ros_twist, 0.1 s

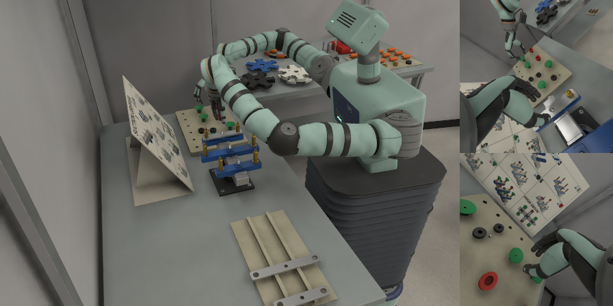R 537 -380 89, 0 0 -100, 99 12 0, 27, tips 13 20 104, 18 60 106, 3 59 105. L 519 -84 169, -10 21 -97, -14 96 23, 36, tips 12 -15 104, 18 -63 105, 4 -64 105. Base. Camera 656 911 750, -13 -80 -58, -98 18 -3

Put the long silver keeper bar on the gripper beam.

right_twist: {linear: {x: 0.000, y: 0.000, z: 0.000}, angular: {x: 0.00, y: 0.00, z: 0.00}}
right_gripper: {position: 0.027}
right_thumb: {thumb_x: 0.000, thumb_y: 0.000, thumb_z: 0.000}
right_index: {index_x: 0.000, index_y: 0.000, index_z: 0.000}
right_middle: {middle_x: 0.000, middle_y: 0.000, middle_z: 0.000}
left_twist: {linear: {x: -0.018, y: 0.104, z: 0.106}, angular: {x: -0.09, y: -0.02, z: 0.00}}
left_gripper: {position: 0.036}
left_thumb: {thumb_x: 0.000, thumb_y: 0.000, thumb_z: 0.000}
left_index: {index_x: 0.000, index_y: 0.000, index_z: 0.000}
left_middle: {middle_x: 0.000, middle_y: 0.000, middle_z: 0.000}
cmd_vel: {linear: {x: 0.000, y: 0.000}, angular: {z: 0.00}}
